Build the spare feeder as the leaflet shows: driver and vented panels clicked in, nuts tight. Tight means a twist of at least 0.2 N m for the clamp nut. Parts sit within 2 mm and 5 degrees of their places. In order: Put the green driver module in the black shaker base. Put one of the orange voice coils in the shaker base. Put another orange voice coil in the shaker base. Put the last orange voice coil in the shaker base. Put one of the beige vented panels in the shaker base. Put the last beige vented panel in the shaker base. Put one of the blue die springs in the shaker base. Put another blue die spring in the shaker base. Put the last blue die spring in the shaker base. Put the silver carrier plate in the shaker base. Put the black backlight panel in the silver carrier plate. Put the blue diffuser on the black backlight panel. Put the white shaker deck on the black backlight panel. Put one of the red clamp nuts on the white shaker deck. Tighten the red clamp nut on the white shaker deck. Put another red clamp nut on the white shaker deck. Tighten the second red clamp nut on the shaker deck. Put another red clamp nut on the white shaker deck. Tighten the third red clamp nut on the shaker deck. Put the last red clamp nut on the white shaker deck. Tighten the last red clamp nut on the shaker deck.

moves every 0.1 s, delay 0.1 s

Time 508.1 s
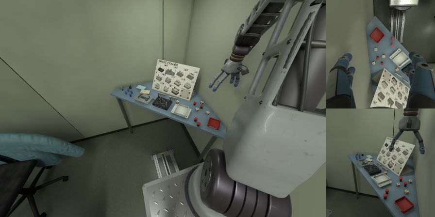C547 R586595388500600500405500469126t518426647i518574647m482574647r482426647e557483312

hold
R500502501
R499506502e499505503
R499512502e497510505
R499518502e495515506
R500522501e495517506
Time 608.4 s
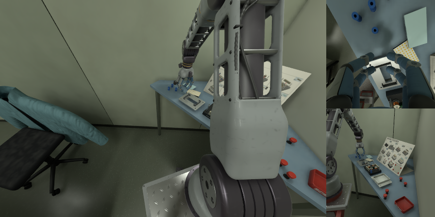C547 R531613410501600500590500543028t519478647i518522647m482521646r482478647e535495334

R484518521
R492511510
hold
R500500500
hold
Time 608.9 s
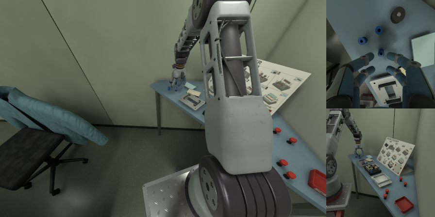C547 R523619419500600499590500544028t519478647i518522647m482521646r482478647e531503342

hold
hold
R500509500
R501517500
R501518500
R501512500
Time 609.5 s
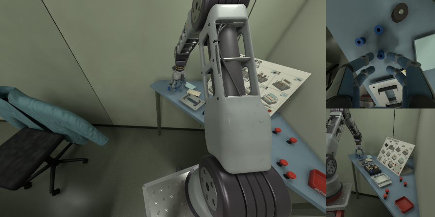C547 R523624419500600500590500544028t519478647i518522647m482521646r482478647e531505343

R500507500
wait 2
Rt500503500i500498500m500499501r500502500
Rt500506500i500495500m500496501r500505500
Rt500506500i500495500m500495500r500505500
Rt500506500i500494500m500494500r500505500
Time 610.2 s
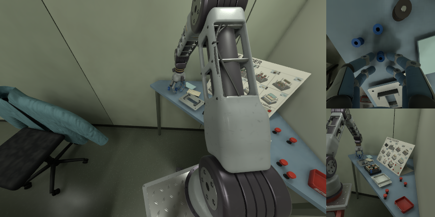C547 R523626419500600500590500544023t519481647i518520647m482520647r482480647e531507345

Rt500506500i500494500m500494500r500506500
Rt500503500i500494500m500494500r500505500
Rt500500499i500500499m500494499r500506499
Ri500500499m500494500r500506500
Rm500494500r500505500
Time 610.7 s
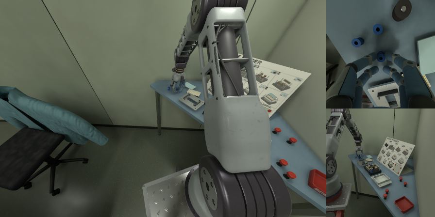C547 R523626419500600500590500544015t519485648i518516648m482512647r482488647e531506344

Rm500495500r500505500
Rt500501499i500497499m500498499r500502499
Rt500505498i500492497m500494497r500506497
Rr500505497
Ri500494498
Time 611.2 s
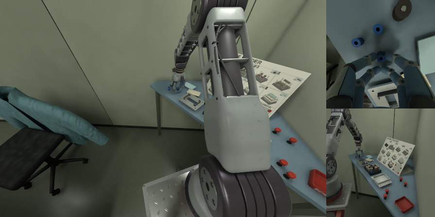C547 R523626419500600500590500544014t519485646i518516647m482506647r482493646e531507345

hold
Ri500494498r500505498
R500496500
R501491500t500505499i500493498m500494497
R501483499
R501478499r500506497
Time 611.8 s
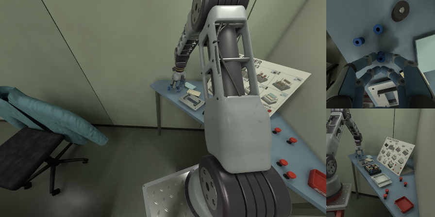C547 R523624419500600500590500544013t519486646i518515646m482506646r482493646e531506344

R500483499t500505498i500492497
R500494500m500494497
Rm500493497
Rt500506497r500507497
R501498499i500491497
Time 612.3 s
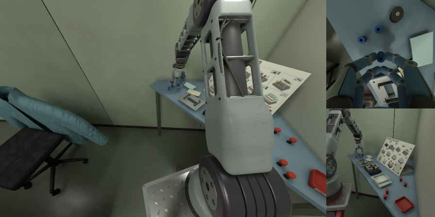C547 R523618419500600500590500544013t519486646i518515646m482506646r482493645e532503341

R506488493
R514477486m500492497r500508497
R528475476500499500500
R539480467i500490497m500492496
R543486463t500507498
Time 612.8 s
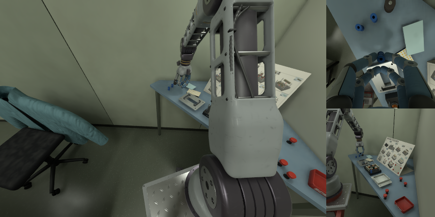C547 R532610412500600500590500544013t519487646i518515646m482505646r482494646e535496335

R542490464499499499500i500489495m500490495r500510495
R541492463t500508497i500488495
R541492462i500487495m500489495r500511495
R541492463499499500500t500509496
R541493464i500488496
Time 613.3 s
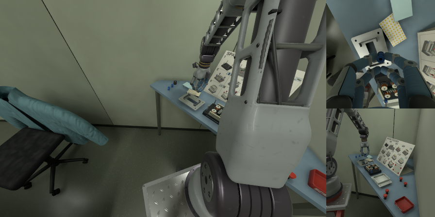C547 R555605393500600499589500545012t519486646i518514646m482505646r482494645e545484321

R542492463499499499500
R542491461499499499500t500507497i500490496m500491496r500509496
R541490461t500506498i500491497m500492497r500508497
R541490461t500507497i500489496m500491496r500509496
R542490461499499499500t500508497i500488495m500489495r500510495
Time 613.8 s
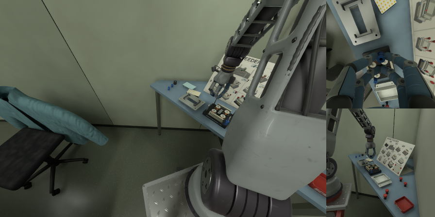C547 R577600373500600499588500547012t519487646i518515646m482505646r482494646e553477306

R544491461i500487495m500489494r500511495
R544495463
R542500466498499500500
R531509476
R520515486499500499500
